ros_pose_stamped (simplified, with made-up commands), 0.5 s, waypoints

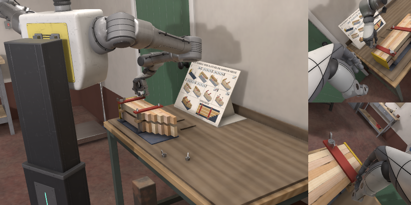R 601 75 141, 0 -2 -100, 9 100 -2, 10, tips 17 32 122, 18 69 123, 6 47 80, -11 43 71. L 521 339 315, -7 -7 -99, -66 75 0, 40, tips 14 -23 135, 24 -79 136, 6 -79 135, -11 -79 132. Base. Camera -938 -1058 716, 78 54 -31, 54 -84 -8
right_pose: {position: {x: 0.6007, y: 0.0754, z: 0.1407}, orientation: {x: 0.046, y: 0.999, z: -0.009, w: 0.001}}
right_gripper: {position: 0.0098}
right_thumb: {thumb_x: 0.0166, thumb_y: 0.0316, thumb_z: 0.1218}
right_index: {index_x: 0.0182, index_y: 0.0686, index_z: 0.1234}
right_middle: {middle_x: 0.0063, middle_y: 0.0467, middle_z: 0.0801}
right_ring: {ring_x: -0.0115, ring_y: 0.0435, ring_z: 0.0710}
left_pose: {position: {x: 0.5211, y: 0.3394, z: 0.3147}, orientation: {x: 0.350, y: -0.935, z: 0.019, w: 0.046}}
left_gripper: {position: 0.0399}
left_thumb: {thumb_x: 0.0139, thumb_y: -0.0225, thumb_z: 0.1346}
left_index: {index_x: 0.0244, index_y: -0.0787, index_z: 0.1357}
left_middle: {middle_x: 0.0064, middle_y: -0.0786, middle_z: 0.1354}
left_ring: {ring_x: -0.0115, ring_y: -0.0792, ring_z: 0.1316}
base: {forward: 0.0000, left: 0.0000, turn_left: 0.000}

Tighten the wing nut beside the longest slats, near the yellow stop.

right_pose: {position: {x: 0.6015, y: 0.0754, z: 0.1401}, orientation: {x: 0.328, y: 0.945, z: -0.001, w: 0.003}}
right_gripper: {position: 0.0110}
right_thumb: {thumb_x: 0.0166, thumb_y: 0.0314, thumb_z: 0.1229}
right_index: {index_x: 0.0176, index_y: 0.0709, index_z: 0.1236}
right_middle: {middle_x: 0.0060, middle_y: 0.0468, middle_z: 0.0805}
right_ring: {ring_x: -0.0116, ring_y: 0.0435, ring_z: 0.0712}
left_pose: {position: {x: 0.5215, y: 0.3396, z: 0.3143}, orientation: {x: 0.350, y: -0.935, z: 0.020, w: 0.048}}
left_gripper: {position: 0.0403}
left_thumb: {thumb_x: 0.0136, thumb_y: -0.0225, thumb_z: 0.1343}
left_index: {index_x: 0.0244, index_y: -0.0786, index_z: 0.1361}
left_middle: {middle_x: 0.0063, middle_y: -0.0781, middle_z: 0.1354}
base: {forward: -0.0004, left: -0.0005, turn_left: -0.001}
